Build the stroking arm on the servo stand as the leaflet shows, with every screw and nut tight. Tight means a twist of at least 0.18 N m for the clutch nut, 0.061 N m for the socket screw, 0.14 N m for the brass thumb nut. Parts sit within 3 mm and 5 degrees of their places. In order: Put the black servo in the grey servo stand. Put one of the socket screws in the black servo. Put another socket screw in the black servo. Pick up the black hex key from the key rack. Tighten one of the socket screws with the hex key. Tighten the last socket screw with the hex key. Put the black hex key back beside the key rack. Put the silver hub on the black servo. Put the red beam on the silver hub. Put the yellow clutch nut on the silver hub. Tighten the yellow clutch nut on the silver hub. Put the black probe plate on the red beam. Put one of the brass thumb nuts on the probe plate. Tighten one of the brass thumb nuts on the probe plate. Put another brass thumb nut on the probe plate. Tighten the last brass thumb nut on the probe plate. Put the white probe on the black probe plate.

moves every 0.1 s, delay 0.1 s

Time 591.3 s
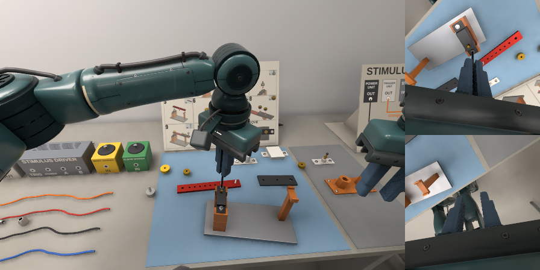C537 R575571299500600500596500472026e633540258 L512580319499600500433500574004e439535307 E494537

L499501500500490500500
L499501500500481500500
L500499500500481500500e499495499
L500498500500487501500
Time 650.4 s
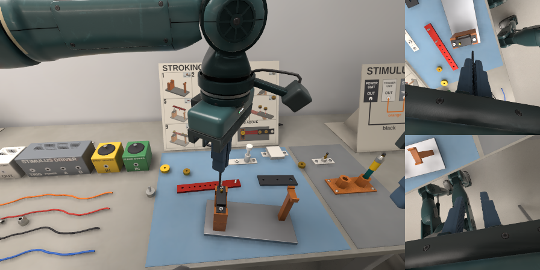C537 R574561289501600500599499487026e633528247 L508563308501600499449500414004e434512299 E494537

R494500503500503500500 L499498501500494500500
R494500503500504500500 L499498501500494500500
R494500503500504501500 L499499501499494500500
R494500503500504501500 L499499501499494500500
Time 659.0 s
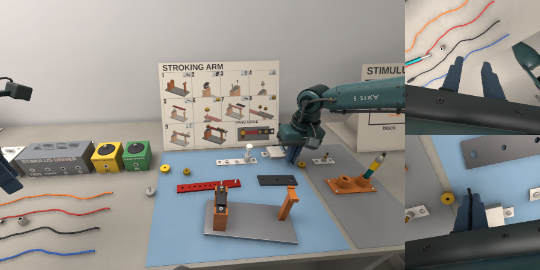C537 R572610358501600502400501495003e605523297 L416571305501600500573500432031e369530248 E494537

hold
hold
R498503501
R496506502500499500500
R496507502
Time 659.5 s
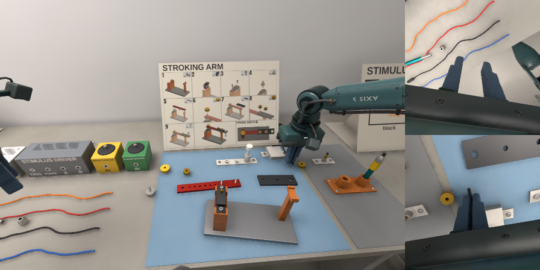C537 R571611358501600502400501495003e604524298 L416571305501600500573500432031e369530248 E494537

R498507501
R500504501
hold
hold
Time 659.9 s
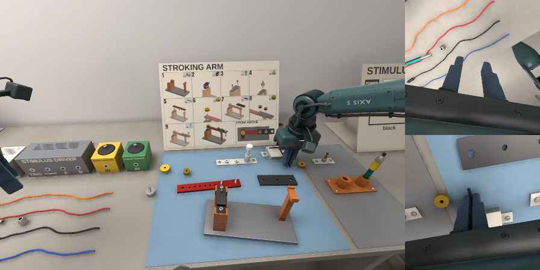C537 R571613359501600502400501494003e604525299 L416571305501600500573500432031e369530248 E494537

hold
R500500500500500500517
hold
hold
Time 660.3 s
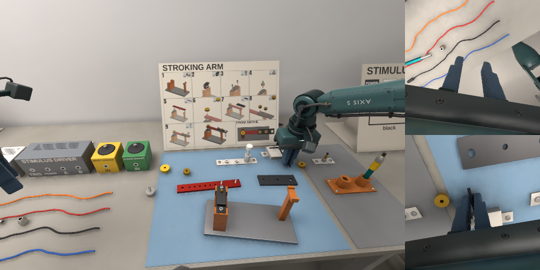C537 R570613359501600502400501494017e604525299 L416571305501600500573500432031e369530248 E494537

hold
hold
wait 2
Re496494501
R500500499e492488502
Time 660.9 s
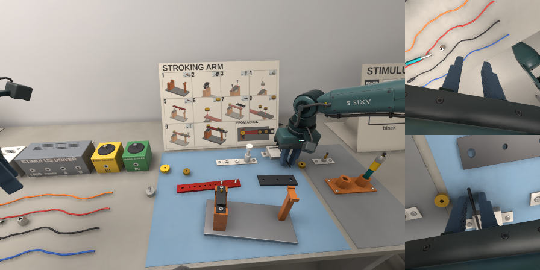C537 R571613359501600502400501494020e604525299 L416571305501600500573500432031e369530248 E494537

R500494499500502500500e493486500 L504501503500501500516
R501478498500508500500e499482493 L518505510500505500500
R502462494500515500500 L532509517500509500500
R505456485500522500500 L540512521500510500500
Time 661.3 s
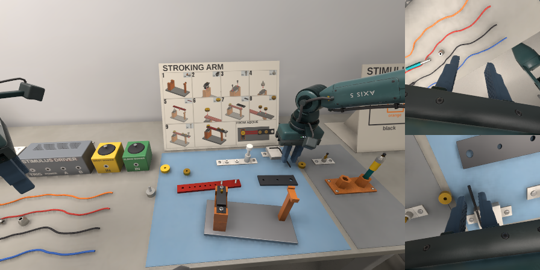C537 R571605357501600502400501505020e602516296 L423573308500600500568500427047e372527255 E494537

R508457476499526500500 L541514522500510500500e521487540
R510461469499528500500 L541515522500510500500e524489540
R512466463499529500500 L541516522500510500500e525493539
R513471460499529500500 L541517521501510499500e527497537
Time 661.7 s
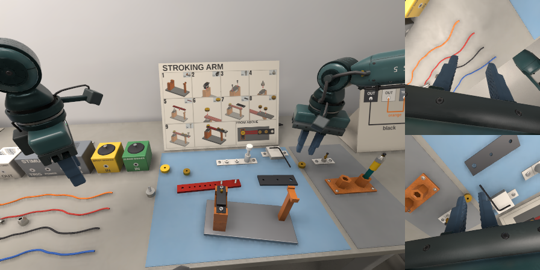C537 R575588345501600502410500544020e609506283 L440579318500600499557500418047e382523272 E494537

R513474458499528500500 L540520521501510499500e528500535
R514476456499528500500 L538523520500510500500
R514478455499529500500 L536527519500510500500
R515480454499529500500 L532532517501510499500
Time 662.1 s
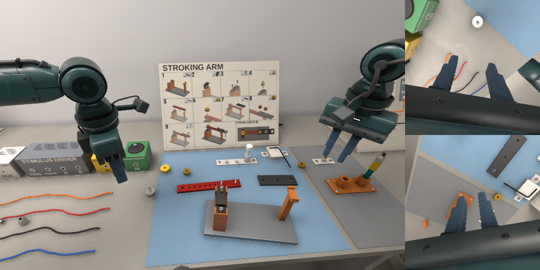C537 R581577326501600501436499577020e619504264 L457589326500600499544499410047e395524287 E494537

R515481454499528500500 L525535513501509499500
R514483454499528500500e514508452 L514535508501508500500
R514485454499528500500e508504450 L506530504501506500500
R515485454499528499500e501500447 L502517501
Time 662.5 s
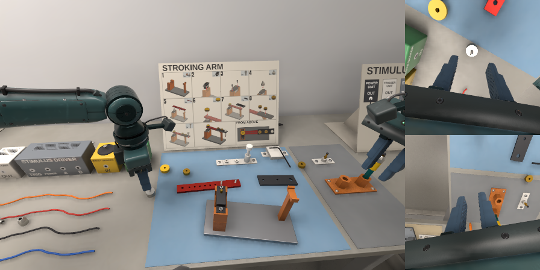C537 R587570307500600501472499596020e625507242 L464603330500600500533500406047e401531293 E494537

R515485453499528499500e493494442 L500506500
R516486452499528500500e484490438
R516486452499529500500e479493437
R515487455499529500500e484508443
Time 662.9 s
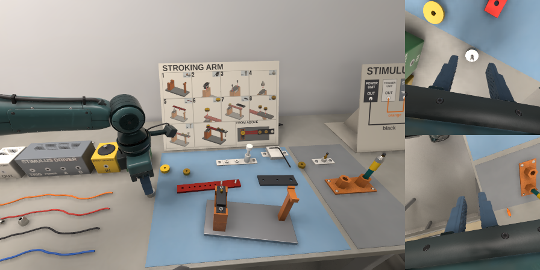C537 R593564287500600501513499599020e620505217 L464605330500600500533500405047e401532294 E494537

R513490461499526500500e491520455
R508495477499516500500e497516475
R503498492
hold
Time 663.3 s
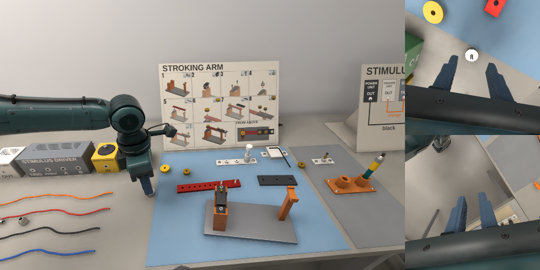C537 R596561276500600501538499593020e617511204 L464605330500600500533500406047e401532294 E494537

hold
L501511500
L501521501
L500527501499501500500e504509504
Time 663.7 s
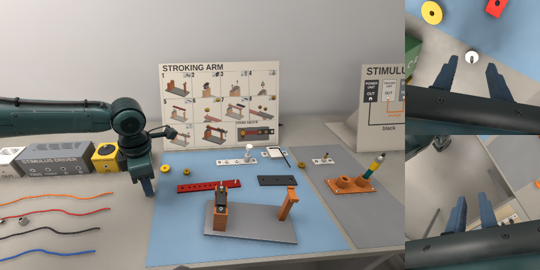C537 R596561276500600500537500593020e617511204 L464609330500600500533500405047e402534294 E494537

L500524500e504510504
L500515500500500500500e502506502
L500505500e500501500
hold
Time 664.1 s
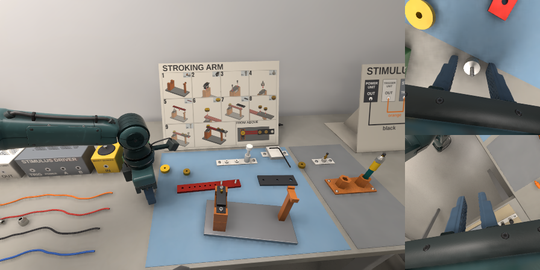C537 R596561276500600500537500593020e617511205 L464616331500600500532500405047e403537295 E494537

hold
L500500500500500500460
L500500500500500500460
L500500500500500500460
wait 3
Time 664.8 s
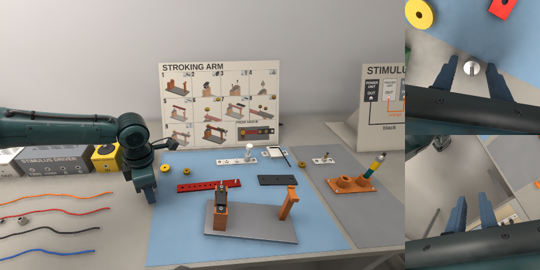C537 R596561276500600500537500593020e617511204 L464615330500600500532500405041e403536295 E494537

L500500500500500500460
hold
hold
hold
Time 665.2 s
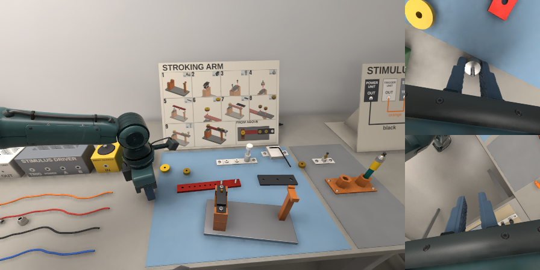C537 R596561276500600500537500593020e617511204 L464615330500600500532500405023e403536295 E494537

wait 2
L501480500500495500500
L503460499500489500500
L508449497500484500500
L514449495500482500500
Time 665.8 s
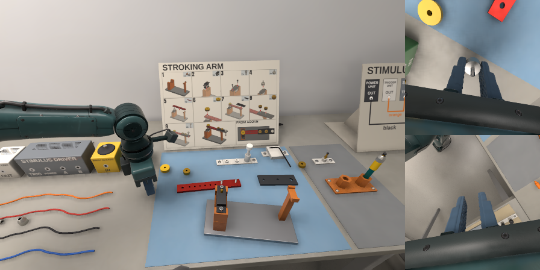C537 R596561276500600500537500593020e617511204 L465604330501600500542500409023e402530294 E494537

L523452492499481500500e514472501
L530458489499481500500e521472504
L538466487500481500500e528476507
L544474485500481500500e533481509
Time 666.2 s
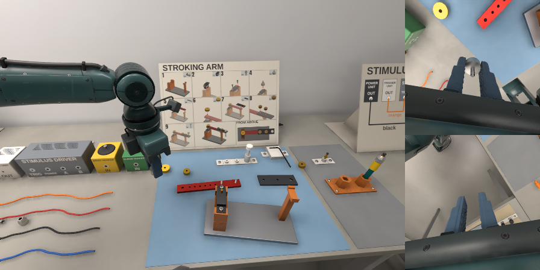C537 R596561276500600500537500593020e617511205 L476585327500600500566500425023e410519295 E494537

R500500500 L548483484499481500500e538485510
L550491483499481500500e541487509
L551500482500482499500e543491508
L549507483500482499500e542495507
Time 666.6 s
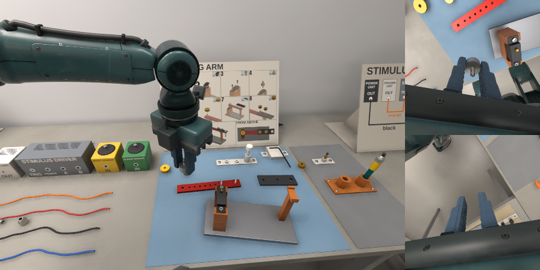C537 R596561276500600500537500593020e617511204 L496579319500600500584500446023e428513299 E494537

L537517487500484499500
L524524492500488499500
L511518496500494499500
hold
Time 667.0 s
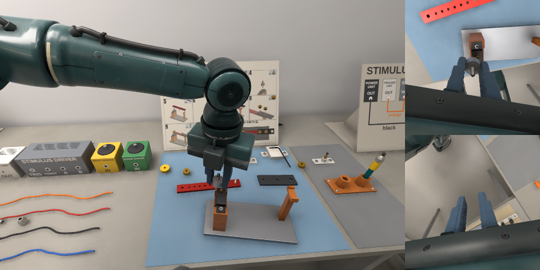C537 R596561276500600500537500593020e617511204 L510586314500600500593500464023e439515301 E494537

L500500500500500500500
hold
hold
L501502501
L502504501500500501500
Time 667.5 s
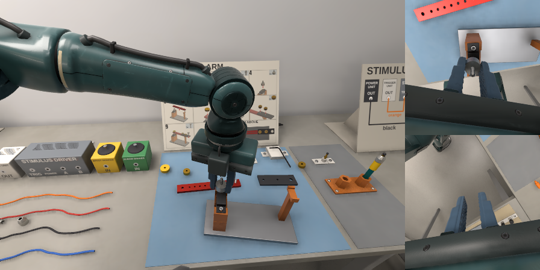C537 R596561276500600500537500593020e617511204 L510587315500600500593500464023e439515301 E494537

L501505501
L500503500
L500503500
L500504500
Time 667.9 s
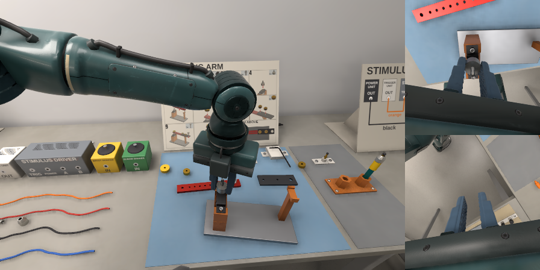C537 R596561276500600500537500593020e617511204 L511588315499600500593500464023e440516302 E494537

L500507500
L500508500
L500509499
L500511500
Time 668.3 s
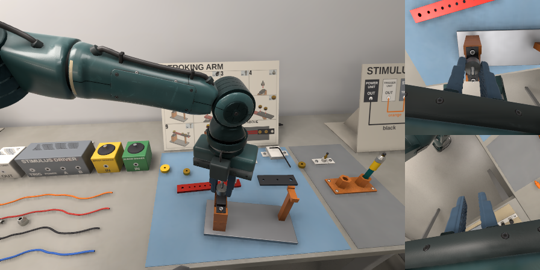C537 R596561276500600500537500593020e617511205 L511591315500600500593500464023e440517302 E494537

L500512500
hold
hold
hold
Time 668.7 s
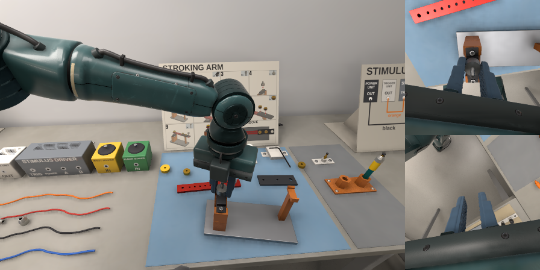C537 R596561276500600500537500593020e617511205 L511591315500600501593500464023e440518303 E494537

L500506499
L500503499
L500500499
L500498500
L500497500
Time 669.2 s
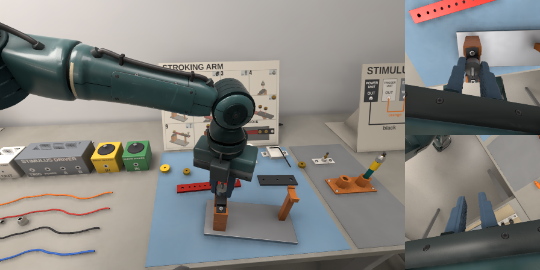C537 R596561276500600500537500593020e617511204 L511591315500600500593501464023e440518302 E494537

hold
hold
L500497500500500500512
hold
hold
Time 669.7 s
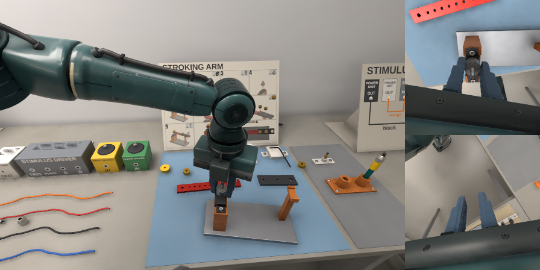C537 R596561276500600500537500593020e617511204 L511590315500600500593500464033e440517302 E494537

hold
hold
hold
L499482500500501500511e499489496
L497465503500505500500e496483493
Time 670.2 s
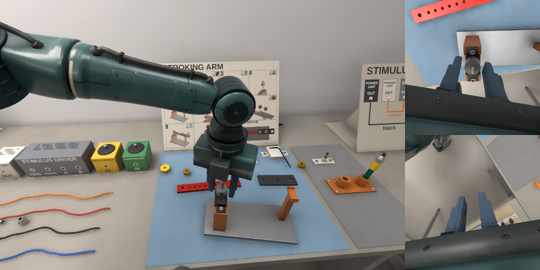C537 R596561276500600500537500593020e617511204 L511588315499600500593501464036e440516301 E494537

L490465516500515500500
L481479529500525500500
L477499537500530500500
L478518535500531500500
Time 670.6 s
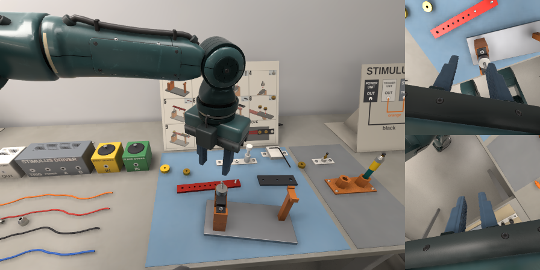C537 R596561276500600500537500593020e617511204 L504579325500600500577500437046e434516301 E494537

L482533528500532500500e491524507
L487542521501532500500
L491547513501532500500
L495547508501531500500
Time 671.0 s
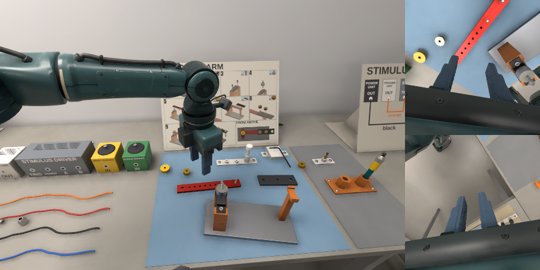C537 R596561276500600500537500593020e617511204 L498595335500600499541500409046e431528304 E494537

L498543504501526500500
L500535501500520500500e503517503
L500520500500511500500e501508501
L500506500
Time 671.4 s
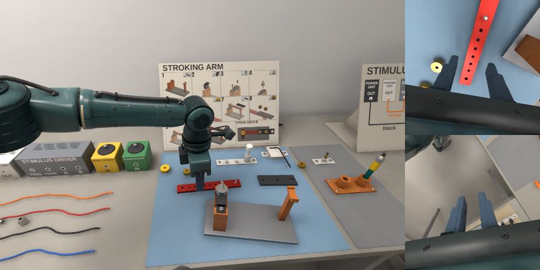C537 R596561276500600500537500593020e617511204 L498610336500600499512499401046e432536306 E494537

hold
L500500500500500500500
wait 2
L500511500
L501520499500501500500
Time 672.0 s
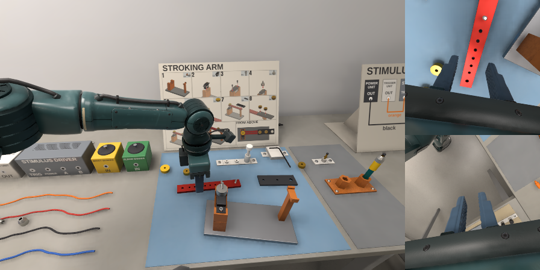C537 R596561276500600500537500593020e617511204 L497610336500600500511500401046e432536306 E494537

L501516499
hold
hold
L499500500
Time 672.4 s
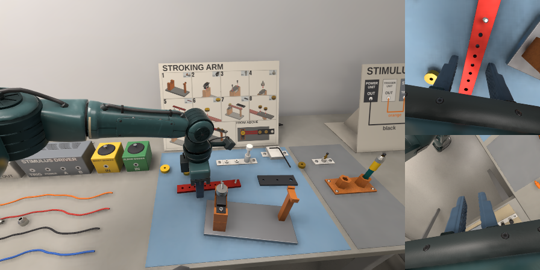C537 R596561276500600500537500593020e617511204 L498616335500600500510500401046e432540306 E494537

L499500501500500500460
L500500501500500500460
L500500500500500500460
hold
